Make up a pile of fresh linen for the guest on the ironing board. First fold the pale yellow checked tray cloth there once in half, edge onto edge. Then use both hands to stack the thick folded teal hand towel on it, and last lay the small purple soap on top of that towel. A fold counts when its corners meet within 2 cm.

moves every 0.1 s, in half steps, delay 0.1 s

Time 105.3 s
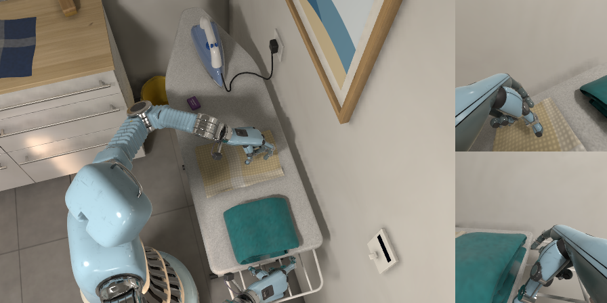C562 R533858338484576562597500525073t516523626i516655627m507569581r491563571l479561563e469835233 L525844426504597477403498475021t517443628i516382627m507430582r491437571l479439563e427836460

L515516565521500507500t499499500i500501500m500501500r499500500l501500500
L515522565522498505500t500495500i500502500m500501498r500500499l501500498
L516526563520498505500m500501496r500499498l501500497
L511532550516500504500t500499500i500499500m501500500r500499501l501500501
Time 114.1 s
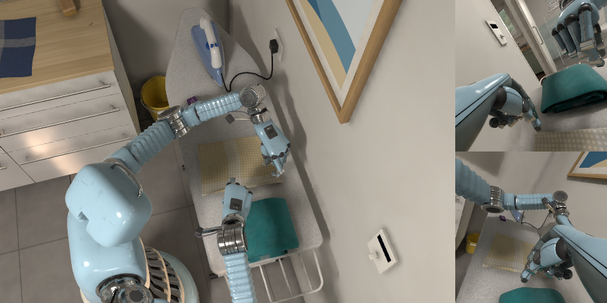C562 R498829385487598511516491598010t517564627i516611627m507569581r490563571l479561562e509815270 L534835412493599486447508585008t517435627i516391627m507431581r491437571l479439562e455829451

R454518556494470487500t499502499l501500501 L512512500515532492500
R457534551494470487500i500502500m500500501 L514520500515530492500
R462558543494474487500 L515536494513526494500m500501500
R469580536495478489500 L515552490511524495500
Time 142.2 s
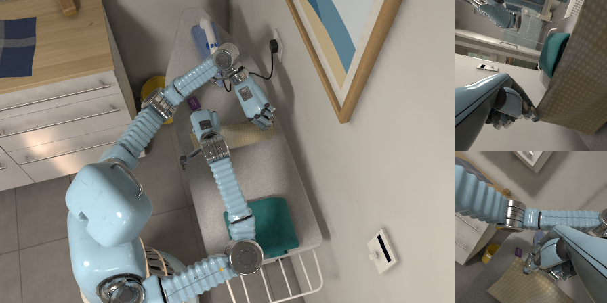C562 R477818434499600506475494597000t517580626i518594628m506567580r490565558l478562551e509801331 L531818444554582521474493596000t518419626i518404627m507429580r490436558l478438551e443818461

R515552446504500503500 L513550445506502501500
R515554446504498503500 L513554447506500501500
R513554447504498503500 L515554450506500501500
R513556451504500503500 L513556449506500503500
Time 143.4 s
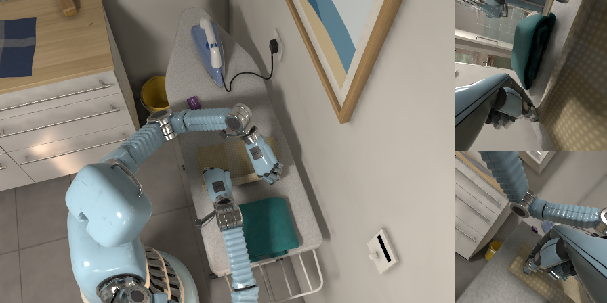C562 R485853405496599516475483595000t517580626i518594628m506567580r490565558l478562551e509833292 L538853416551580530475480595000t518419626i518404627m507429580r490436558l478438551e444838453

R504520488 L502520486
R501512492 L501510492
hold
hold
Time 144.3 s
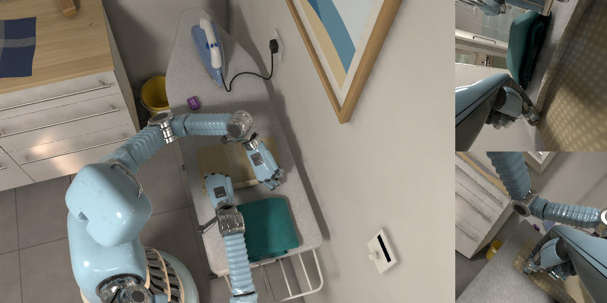C562 R485857403495598517474483595000t517580626i518594628m506567580r490565558l478562551e507836288 L539857413551580531475480595000t518419626i518404627m507429580r490436558l478438551e444840452

hold
hold
hold
hold
hold
hold
hold
hold
hold
hold
hold
hold
hold
hold
hold
hold
hold
hold
hold
hold
hold
hold
hold
Lm500501496
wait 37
Rt500517493i503480492m501499497 Lt499486494i503519493m500501497r500500501l501500501
R500498500t500508497i501492496m501500498r500500503l501500502 L500498500t499495498i501508497m500502498r500500502l502501504
Rt499495501i499508499m501501500r501496508l501499508 Lt498506501i498494499m501502500r500501509l502503507
Rt499490502i498515499m500501501r500498512l501498510 Lt498511503i495488500m501502501r500501507l501501510
Rt498488502i498515499 Lt498512503i497486500r500501510l501500507
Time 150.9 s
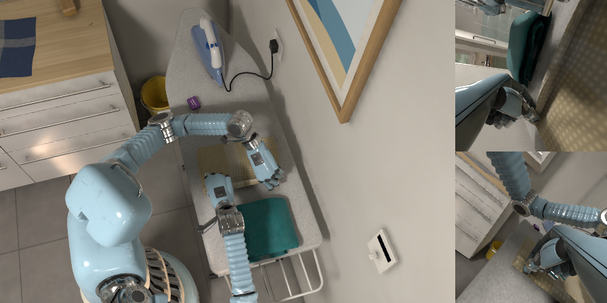C562 R485856403495598517474483595000t518580626i518595628m506567581r490564561l479562554e507836288 L539857413551580531475480595000t517420626i520404627m506430580r491436561l479439555e444840452

Rt497490502m501503500l501499504 Lt498508502i498491501m500500501l501499504
Rt498496501i499502500r500501502l501500502 Lt498503500i498498500r500501504l501500502
Rt499500500r500501502 Lr500499502
Rt499501500
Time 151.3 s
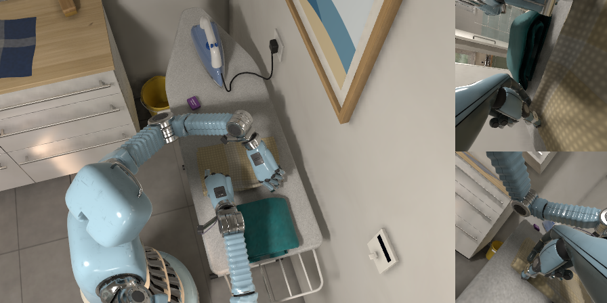C562 R485856403495598517474483595004t517569628i516610627m507569582r490562570l479560562e507836288 L539857413551580531475480595002t518430629i516391628m506431582r491438570l479439562e444840452

Rm500499500
Lt499499500
hold
R500500498t499499499i500506500 Lt499502499i500495500
R501496490t500489500i500518500 L501496494t500513500i500483500
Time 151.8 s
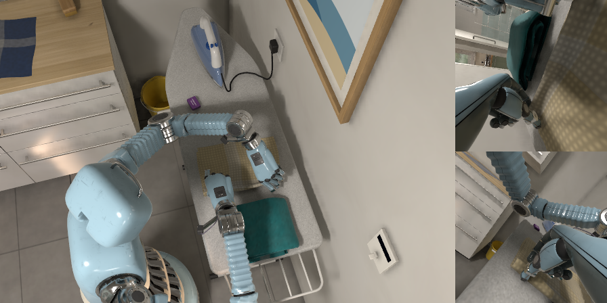C562 R485856403495598517474483595006t517567629i516609627m507571582r491563572l479560563e507836288 L539857413551580531475480595004t517431629i516391628m506431582r491437571l479440563e444840452

R504492482t500477500i499529500 L502488488t500524500i499473500
R505478476t499470500i500533500 L502474484t499530500i500469499
R505460476t499471499i500528500e509468479 L504460486t499530499i500470499
R504438482t500476497i501517499 L501442492i501477498
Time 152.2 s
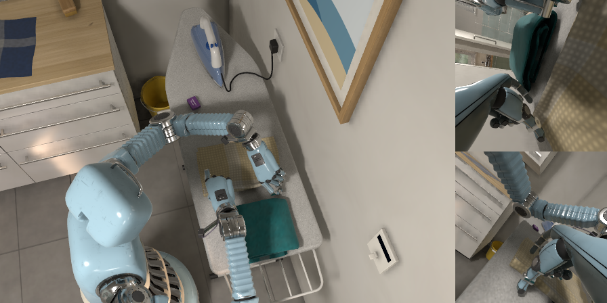C562 R486853399496598517475482595048t516542629i516643628m507569582r491563572l479560563e508834285 L539853411551580531475479595046t517458629i515360628m507431582r491437571l479440563e446839451

R506424489500502500500t500485497i500508499 L498430498t500516497i501483498
R510424487500506502500 L494432499495494503500i501490498
R517434480501510506500i500501500 L492440499489488505500t500506498i501499500
R521452477503518510500 L490458499483482506500i500505501
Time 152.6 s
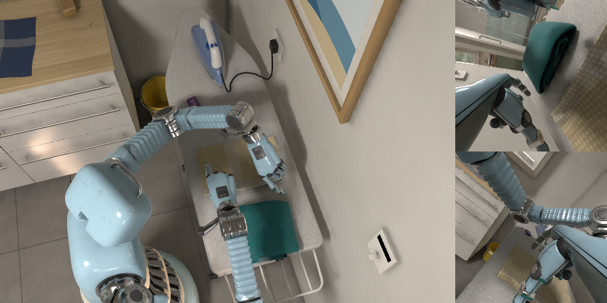C562 R488837396495598517478482596072t516523627i516655627m507569582r491563572l479560563e511824283 L539839411549582531472481594076t516477627i517339626m507431582r491437571l479440563e450832452

R523470477504524513500 L490472497477478509500t500500499
R524480475504526515500 L490482497474474511500
R526484471504526515500 L490486497476474511500
R526486469504526513500 L488488496477474509500t500502500
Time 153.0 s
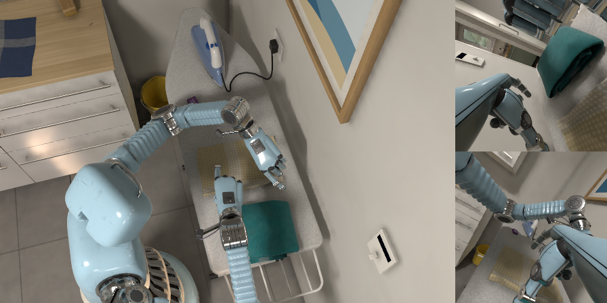C562 R493831390489597522498478597073t516522626i516655627m507569582r491563572l479560563e509822275 L536833410538589524457495590071t516475626i516344627m507431582r491437571l479440563e449831453

R527488467504526513500 L487490494475474509500
R529490468502526514500 L485492494475474509500
R531494464502526514500 L485496492476474511500
R532494460504526513500 L487496492476474511500
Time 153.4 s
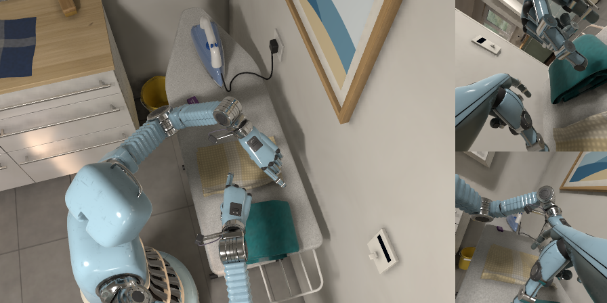C562 R499828383484595528520476595073t516522626i516655627m507569582r491563572l479560563e505822266 L533832408528595513439507579073t516477626i516344627m507431582r491437571l479440563e445834454

R532496458504526513500 L489496494477474509500
R532498456504524513500 L489500494475476509500
R534500454502524512500 L489500494474476511500
R534500454502526514500 L489500492476474511500
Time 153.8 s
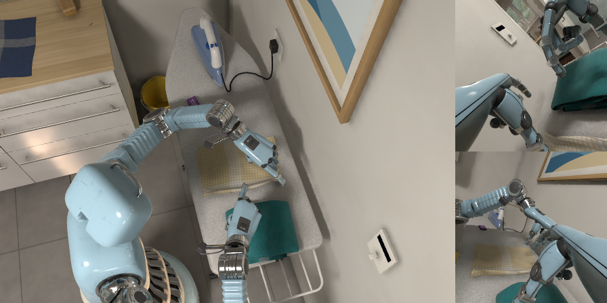C562 R506827374480592535540475588073t516522626i516655627m507569582r491563572l479560563e499822255 L530832406519598499424515564073t516477626i516344627m507431582r491437571l479440563e441837454

R534500454504526515500 L487502492477474509500
R534502454504526513500 L487504492477474509500
R535502452502526512500 L487504492476474511500e487524490
R533502452502526514500 L487504492474474511500
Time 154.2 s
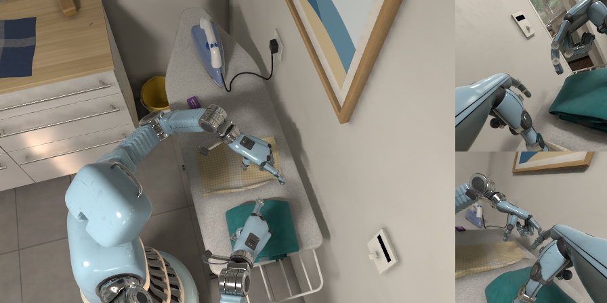C562 R514827364478588542559478577073t516522626i516655627m507569582r491563572l479560563e492821245 L527832404513598484412519544073t516477626i516344627m507431582r491437571l479440563e437841454

R532502454504526515500 L487504492475474509500
R532502456504526513500 L489504494477474509500
R532504456502526512500 L489506494476476511500
R530508456502526512500 L489506494476476511500
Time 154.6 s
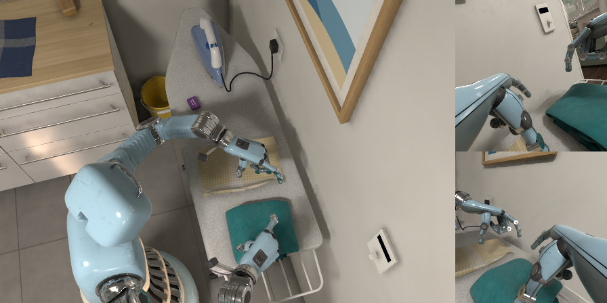C562 R521828354478584549576483563073t516522626i516655627m507569582r491563572l479560563e484818238 L524833402510594468404518522073t516477626i516344627m507431582r491437571l479440563e434847452

R528512459502528512500 L489506494476474511500
R528520459504528515500 L485512492476474511500
R527526461504526515500 L483518490477474509500
R525530463502524512500 L485520492477476509500
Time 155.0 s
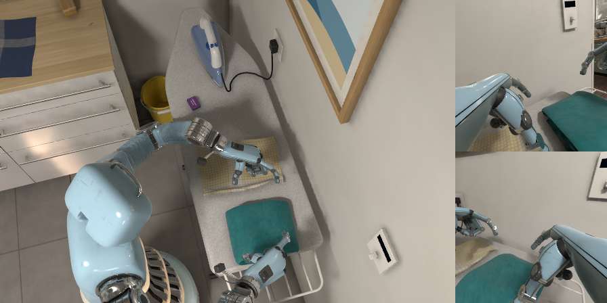C562 R528831345480580556588490546073t516522626i516655627m507569582r491563572l479560563e478817233 L521835400511587453401512499073t516477626i516344627m507431582r491437571l479440563e432851449

R520532468503524510500 L487520494477476509500
R518532474503522510500 L491518495481480507500
R515528480501518508500 L493516495485484508500
R510520485501514506500 L494512497489488507500
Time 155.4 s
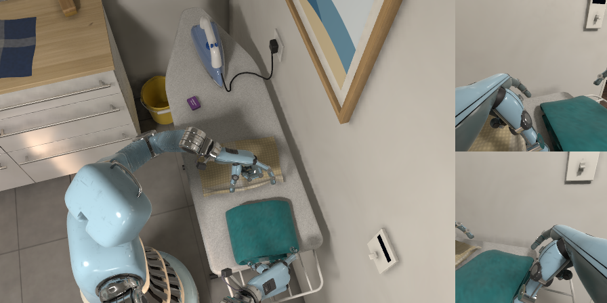C562 R532838338483577561595497530073t516522626i516655627m507569582r491563572l479560563e473821231 L519838398514580441402504481073t516477626i516344627m507431582r491437571l479440563e428858445

R506514489501510504500 L494508497492490503500
R503506494 L496504497
hold
hold
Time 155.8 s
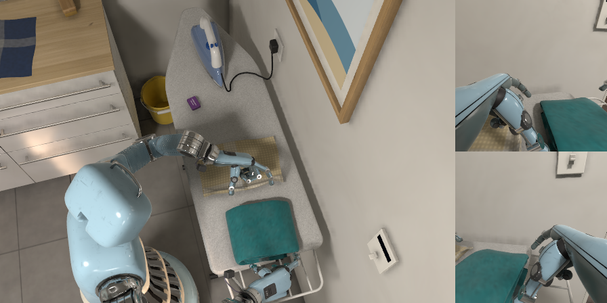C562 R533840336485576563597500524073t516522626i516655627m507569582r491563572l479560563e472824231 L518840397516577438403501475073t516477626i516344627m507431582r491437571l479440563e427860442

hold
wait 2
L493500509504502503500t500492501i500513500
L486500516510506503500t500490502
L479500523516508502500t500489500i500512500
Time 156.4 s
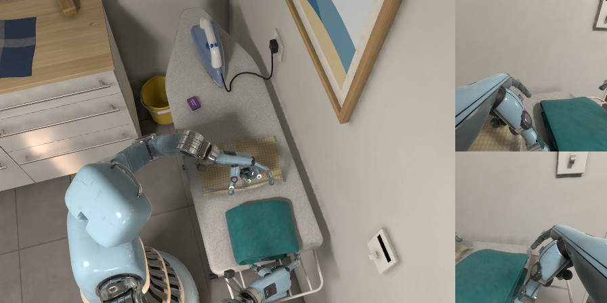C562 R534840336485577562597500524073t516522626i516655627m507569582r491563572l479560563e472824231 L517840398515578439403500476071t516476627i516347627m507431582r491437571l479440563e427860443

L474500529520510503500t500489500i500512500
L467500536524512503500t500489499i500513500
L462500541528514504500i500512500
L460500543530514504500t500496500i500505500e466472530
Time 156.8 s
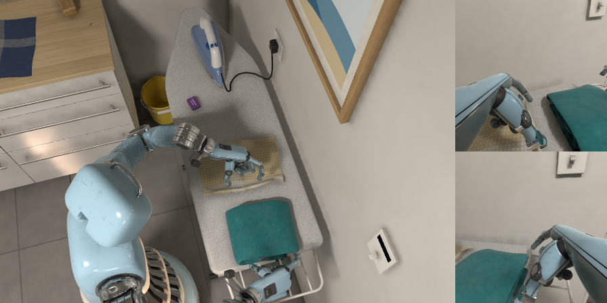C562 R534840336485577563597500524073t516522626i516655627m507569582r491563572l479560563e472824231 L512841405510586450401502483047t516461627i517365627m507431582r491437571l479440563e422855449

L460502543530514504500i500506500
L460506541532516504500
L460508539532516504500t500497498
L456518542531514506500t500492500
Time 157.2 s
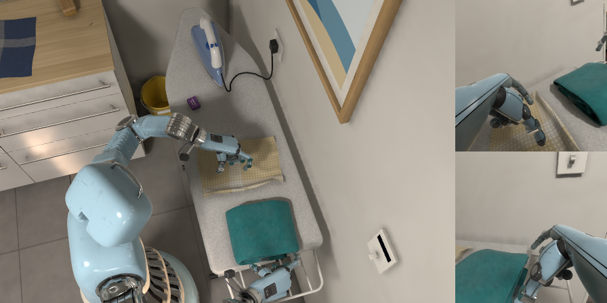C562 R534840336485577563597500524073t516522626i516655627m507569582r491563572l479560563e472824231 L503842415504596471400502495039t516458628i517374627m507431582r491437571l479440563e413848455

L452526544529514506500t500498500i500503500m500500499
L456530538528514504500t500494501i501509500m501501496r499500497l501500497
L466530530524512503500t500495500i500499500m500500499r499500500l501500500
L477534519516506504500
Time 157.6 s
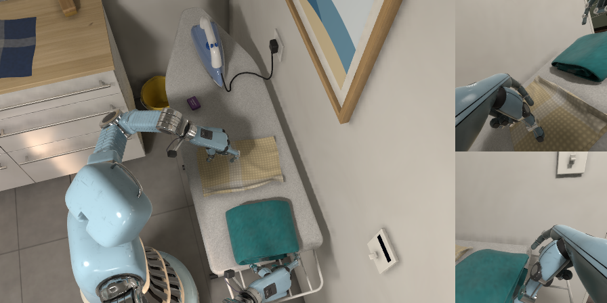C562 R533840337485577563597500525073t516522626i516655627m507569582r491563572l479560563e472824231 L493847426499600493400499506032t517453628i517378627m507431581r491437571l479440562e400845457

L486538512m500500501r500500502
L493532507502500500500t499498500
L496522501
L498512500
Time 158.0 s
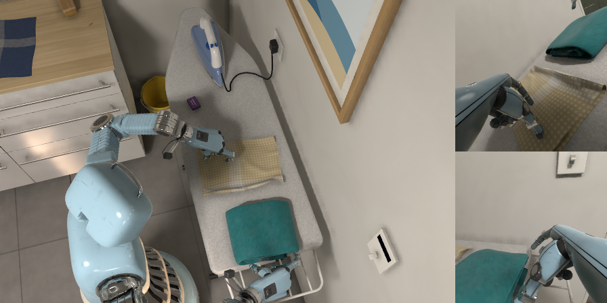C562 R533840336485577562597500524073t516522626i516655627m507569582r491563572l479560563e472824231 L489854429498600500400498509029t517448628i517375627m507430582r491437571l480440563e393848454

hold
hold
hold
L500504500500500498500
L500510500
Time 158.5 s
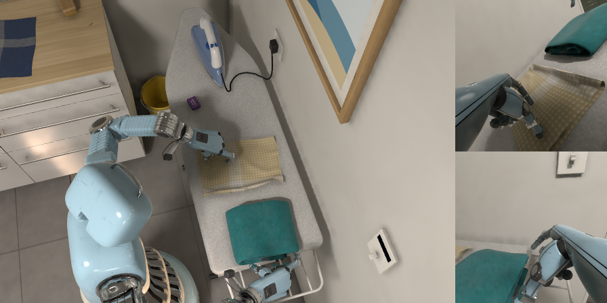C562 R533840336485577562597500524073t516522626i516655627m507569582r491563572l479560563e472824231 L489856429498600500400498509029t517448628i517375627m507430582r491437572l480440563e392848453

L500510500500500498500
L498506500
hold
L499500496
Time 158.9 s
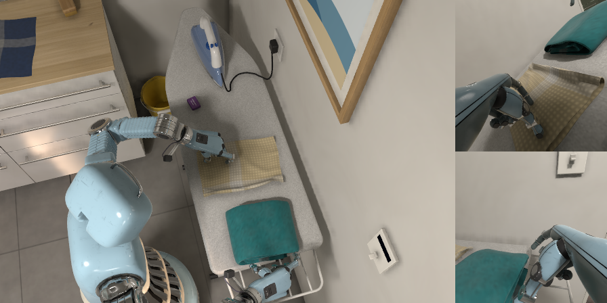C562 R533840336485577562597500524073t516522626i516655627m507569582r491563572l479560563e472824231 L489858429499600500400499509029t517448628i517375627m507430582r491437572l480440563e391850452

L498500486
L495498475e478448529
L495500479e473432535
Le488468515
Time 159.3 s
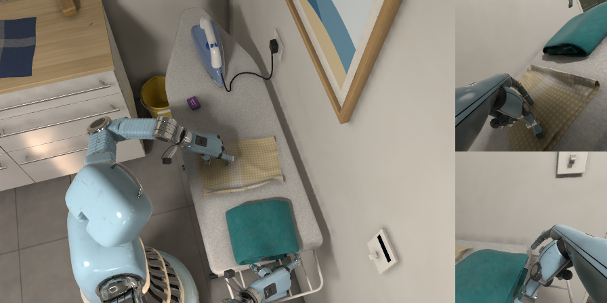C562 R534840336485577562597500524073t516522626i516655627m507569582r491563572l479560563e472824231 L489858427499600501400499508029t517448628i517375627m507430582r491437572l480440563e389846454

hold
L500498500e495492503
L498488502e489454519
L498480502e486418532
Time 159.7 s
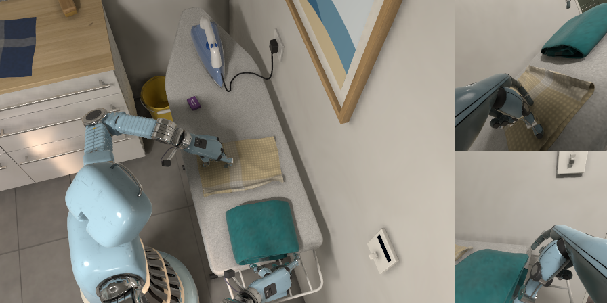C562 R534840336485577562597500524073t516522626i516655627m507569582r491563572l479560563e472824231 L488858425499600501400499509029t517448628i517375627m507430582r491437572l480440563e387841456

L500478500e490418529
L500480498e493436519
Re502490498 L500486500e497466508
Le500490502
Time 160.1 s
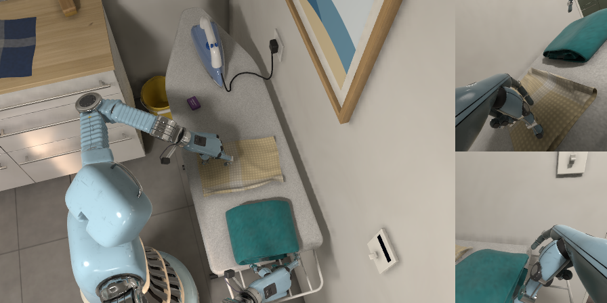C562 R534840336485577562597500524073t516522626i516655627m507569582r491563572l479560563e472824231 L488854426499600501400499509029t517448628i517375627m507430582r491437572l480440563e385825462

hold
hold
L503508510
L505518521
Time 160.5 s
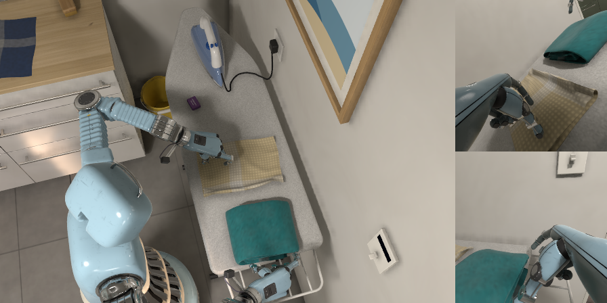C562 R533840336485577563597500524073t516522626i516655627m507569582r491563572l479560563e472823231 L488853426499600501400499509029t517448628i517375627m507430582r491437572l480440563e385823462

L505520521
L504518515
L503514508
L501510504
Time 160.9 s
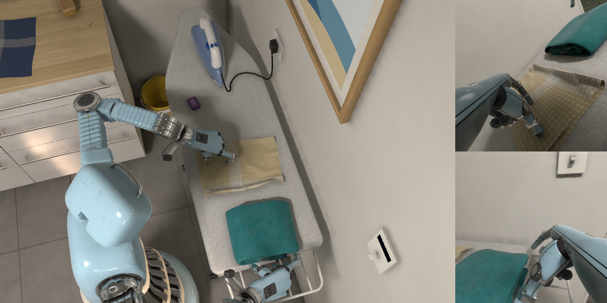C562 R533840336485577562597500524073t516522626i516655627m507569582r491563572l479560563e472823231 L490857430499600500400499509029t517448628i517375627m507430582r491437572l480440563e384825462

hold
hold
L500502500
L498504498
L496502485i499500501
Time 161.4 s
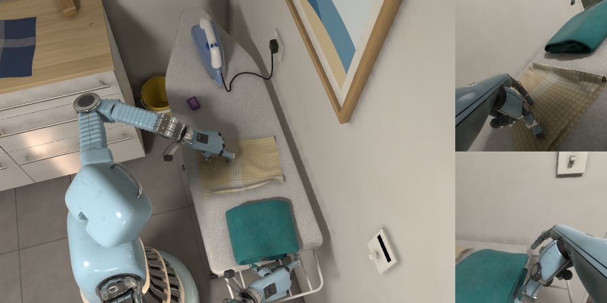C562 R533840336485577562597500524073t516522626i516655627m507569582r491563572l479560563e472823231 L490858430499600501400499509029t517448628i517375627m507430582r491437572l480440563e384826461

L493502475
L495502479
Lt499499499
Lt500500499i501501500
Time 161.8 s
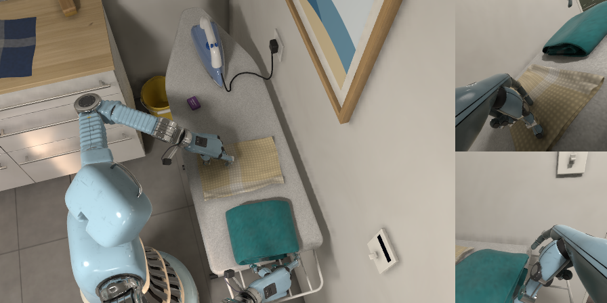C562 R533840336485577562597500524073t516522626i516655627m507569582r491563572l479560563e472823231 L489858427499600501400499508029t516448628i515374627m507430582r491437572l480440563e384826461

Lt500498500i501504500m500501498r500500498l500500498
Lt500498500i501506500m500501496r500501496l501500496
Li501504500
Lm500501496r500500496l501500496
Lt499498500m501501496l500499498
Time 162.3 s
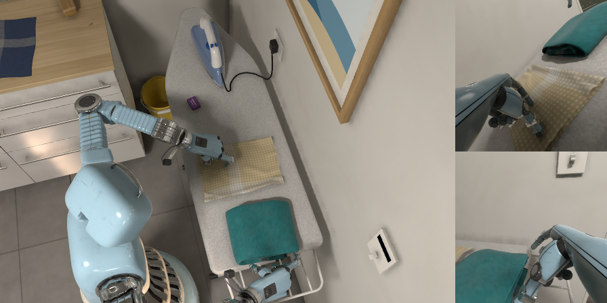C562 R533840336485577562597500524073t516522626i516655627m507569582r491563572l479560563e472823231 L489858427499600501400499508025t517446628i516378627m507430580r491438568l480440560e384827461

hold
R498500498500502502500 L498498498t499500500i500500501r499499500l501500500
R497500495500506502500 L498486498t499510501i499491502m500501499r499499502l501500502
R493500493500508500500 L501472496t499523501i499480501m500501501r500500503
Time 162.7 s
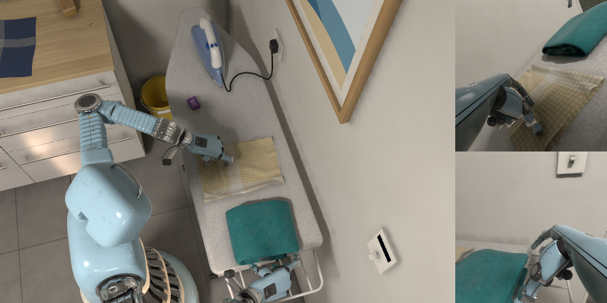C562 R533840336485577562597500524073t516522626i516655627m507569582r491563572l479560563e472822231 L489858426499600501400499508024t517445628i516378627m507430579r491437566l479439558e384826461

R491500493500508500500 L509458491498500500500t499529499i500469499m500500502r500500503l500500502
R493500493500508500500 L516456486494498499500t500523497r500500503l500500502
R497500495 L523462483484494498500t500514497r500500503l501500502
L527472479476492499500m500500501
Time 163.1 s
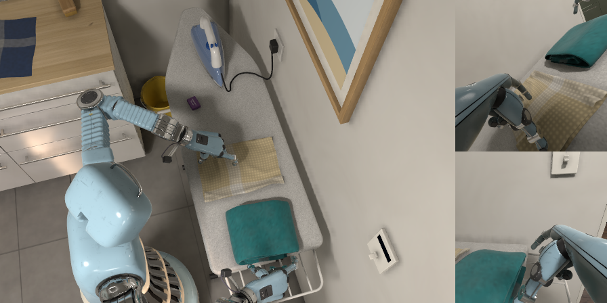C562 R532840335488577563598500518073t516522626i516655627m507569582r491563572l479560563e471824231 L491850425499600499400500508066t516472628i516348628m507431581r491437569l479439560e389822464

L532474474470490498500l501500501
L539472469468488498500l501500501
L541474465468488498500
L543476465470488496500
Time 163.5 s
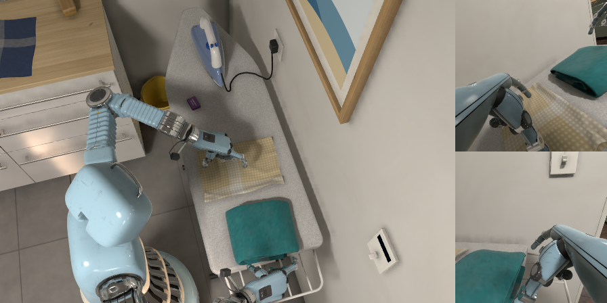C562 R532840335489577563599500517073t516522626i516655627m507569582r491563572l479560563e471824231 L498844418501597478400501500072t516477626i516345627m507431582r491437572l479439562e397822465

L543482463468490496500
L546486462468490496500
L550494458470488496500
L553498455472488496500
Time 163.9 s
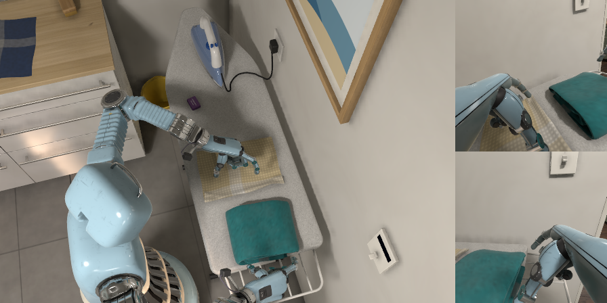C562 R532840335489577563599500517073t516522626i516655627m507569582r491563572l479560563e471824231 L508840409505589455400501492072t516477626i516345627m507431582r491437572l480439562e408827465

L548504460476490497500
L539506467480492497500
L528504473484494498500
L519504482490496499500
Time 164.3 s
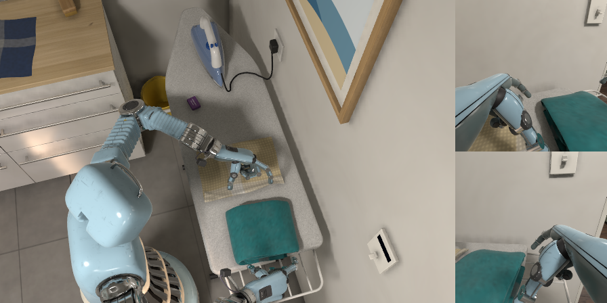C562 R532840335489577563599500517073t516522626i516655627m507569582r491563572l479560563e471824231 L518840399510580440401500484072t516477626i516345627m507431582r491437572l480439562e420837461

L509502491
L502500498498500498500
hold
hold
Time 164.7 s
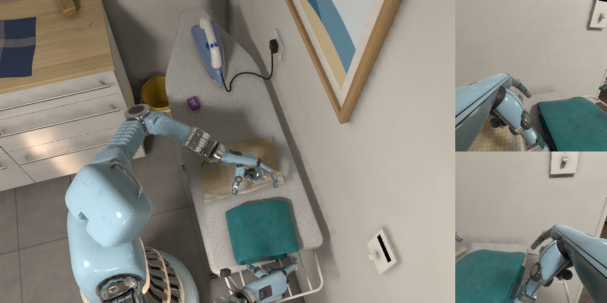C562 R532840335489577563598500517073t516522626i516655627m507569582r491563572l479560563e471824231 L521840396511577437402500483072t516477626i516345627m507431582r491437572l480439562e423840459

R500514502 L500514498
R499530504 L501530496
R499546506 L501548494
R497556508 L501556494
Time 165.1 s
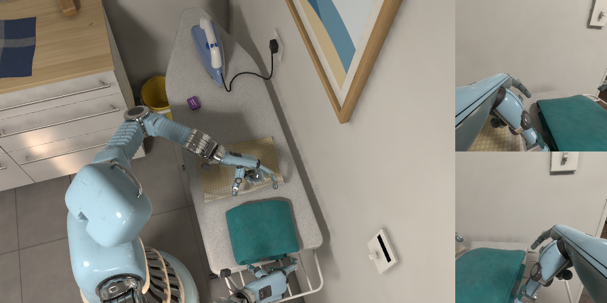C562 R532844335489577563598500517073t516522626i516655627m507569582r491563572l479560563e470826231 L521843396511577437401500483072t516477626i516345627m507431582r491437572l480439562e422842458

R497556508 L499556494
R497550506 L499548494
R497536504 L501536494
R499524504 L501524496
